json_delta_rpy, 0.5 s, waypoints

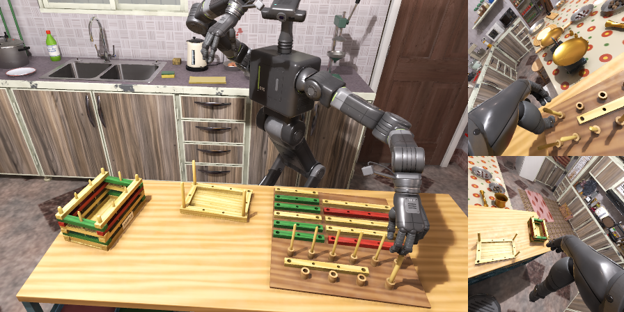R 366 49 503, 0 0 -100, 100 0 0, 96, tips 15 -12 123, 21 106 124, 4 106 125, -13 107 122, -28 104 102. L 348 775 170, 0 -2 -100, -67 -74 1, 29, tips 14 -24 124, 24 -68 125, 6 -69 125, -10 -40 66, -21 -39 60. Base. Camera 1052 952 806, -54 -65 -54, -78 63 2

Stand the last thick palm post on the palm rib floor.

{"right": {"position": {"x": 0.4, "y": -0.3, "z": -0.1}, "rotation": {"roll": 0.0, "pitch": 0.1, "yaw": 0.0}, "thumb": {"thumb_x": -0.1, "thumb_y": 0.1, "thumb_z": 0.0}}, "left": {"position": {"x": -6.0, "y": 33.7, "z": -2.4}, "rotation": {"roll": 0.9, "pitch": -0.3, "yaw": 4.4}, "grip": 0.31, "thumb": {"thumb_x": 0.0, "thumb_y": 0.6, "thumb_z": 0.0}, "ring": {"ring_x": -0.1, "ring_y": -0.1, "ring_z": 0.0}, "little": {"little_x": -0.2, "little_y": -0.4, "little_z": -0.4}}, "base": {"forward": 0.0, "left": 0.1, "turn_left": 0.0}}
